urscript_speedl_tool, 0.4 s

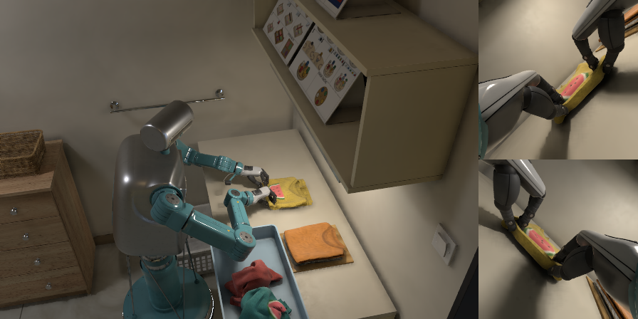R 101 1350 1479, 48 85 23, 76 -53 37, 3, tips 15 34 125, 20 53 126, 4 52 126. L 79 1348 1596, 53 85 -4, -84 53 6, 0, tips 15 -36 125, 20 -52 126, 4 -51 126. Base. Camera 1378, -2 60 80, 100 3 0

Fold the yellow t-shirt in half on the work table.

speedl(in_tool([-0.002, 0.000, -0.004, 0.00, 0.00, 0.00]), a=5) # right
rq_move(255) # right
set_thumb([-0.001, -0.011, 0.006]) # right
set_index([0.001, 0.012, 0.003]) # right
set_middle([-0.001, 0.008, 0.003]) # right
speedl(in_tool([0.000, 0.001, -0.004, 0.00, 0.00, 0.00]), a=5) # left
rq_move(255) # left
set_thumb([-0.001, 0.013, 0.005]) # left
set_index([0.002, -0.013, 0.002]) # left
set_middle([0.001, -0.006, 0.001]) # left
set_base([0.000, 0.000, 0.000])
